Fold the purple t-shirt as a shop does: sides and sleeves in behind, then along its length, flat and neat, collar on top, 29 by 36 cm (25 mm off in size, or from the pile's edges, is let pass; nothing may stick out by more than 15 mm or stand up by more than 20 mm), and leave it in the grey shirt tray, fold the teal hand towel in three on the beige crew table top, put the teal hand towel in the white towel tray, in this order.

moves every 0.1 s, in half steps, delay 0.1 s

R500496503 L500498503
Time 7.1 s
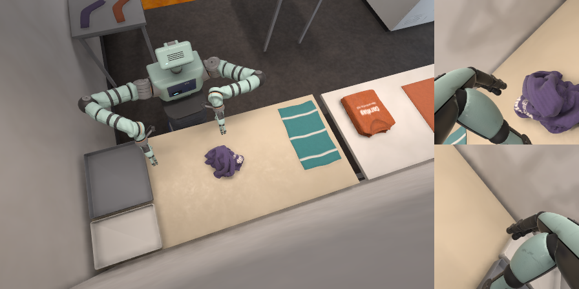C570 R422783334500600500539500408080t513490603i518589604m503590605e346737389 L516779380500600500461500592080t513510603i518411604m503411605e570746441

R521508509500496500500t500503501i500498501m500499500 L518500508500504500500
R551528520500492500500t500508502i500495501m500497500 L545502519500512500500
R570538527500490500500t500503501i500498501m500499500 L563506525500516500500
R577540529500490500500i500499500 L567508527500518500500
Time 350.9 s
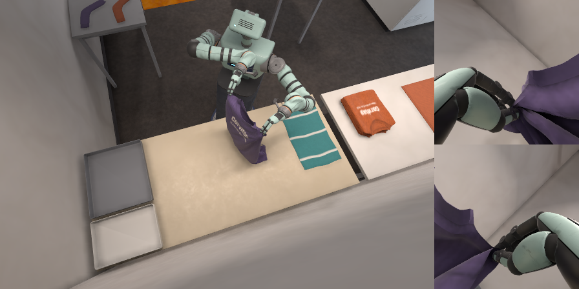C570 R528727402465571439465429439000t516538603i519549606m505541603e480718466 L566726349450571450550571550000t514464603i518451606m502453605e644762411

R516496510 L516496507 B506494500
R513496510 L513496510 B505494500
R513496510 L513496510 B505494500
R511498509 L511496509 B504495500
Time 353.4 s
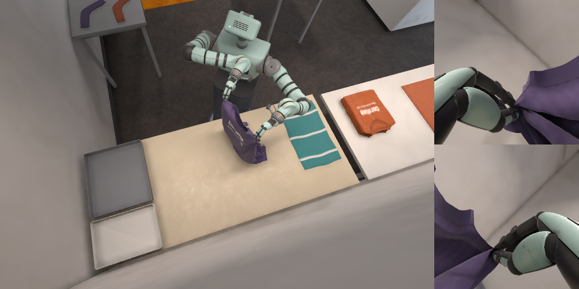C570 R520736396466573440464431437000t516538603i519549606m505541603e472723462 L557735343452573451551569552000t514464603i518451606m502453605e637767408

R467532483503500497500 L469532485503498497500
R467534483 L466534482
R466534482503500500500 L465534480502498499500
R466534482504500499500 L466534482502498499500
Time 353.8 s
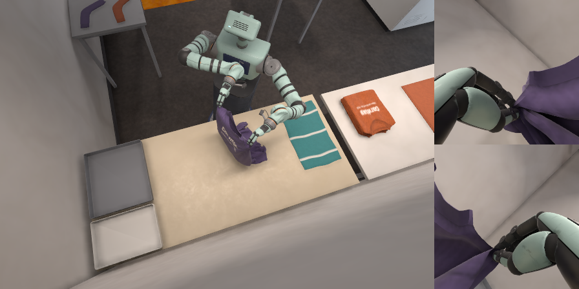C570 R513744392467574442463433436000t516538603i519549606m505541603e465730460 L550744338453574452551567554000t514464603i518451606m502453605e630771405

R464536483 L466534482502498496500
R464536483502500499500 L466534482
R466534482503500497500 L466534482502498499500
R466534482 L466534482502498499500
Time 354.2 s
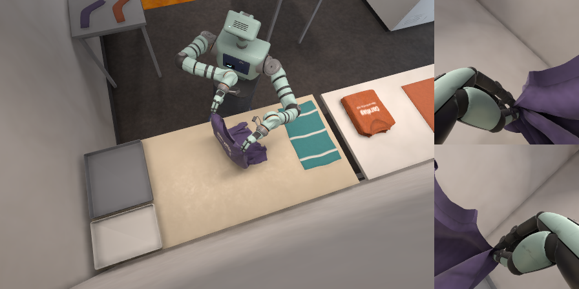C570 R505753387468576444462435434000t516538603i519549606m505541603e460737460 L543753333456576452552565555000t514464603i518451606m502453605e623774403

R466536482502500499500 L466534482502498499500
R466536482 L466536482502498499500
R466536482502500499500 L466536482502498499500
R466536482 L466536482500498497500
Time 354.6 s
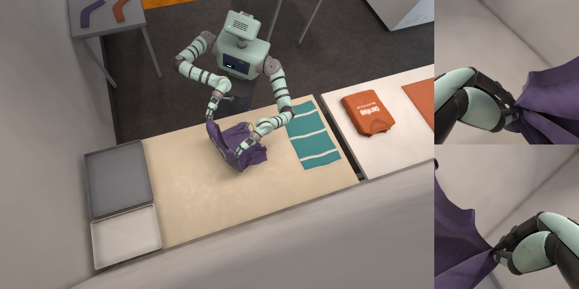C570 R498761382468577445462436433000t516538603i519549606m505541603e456743461 L535762328457577453552564557000t514464603i518451606m502453605e616778402

R466536482502500499500 L466534482500500497500
R466536482503500497500 L466536482502500499500
R465538480 L466536482502498499500
R465538480502500499500 L465536480502498499500
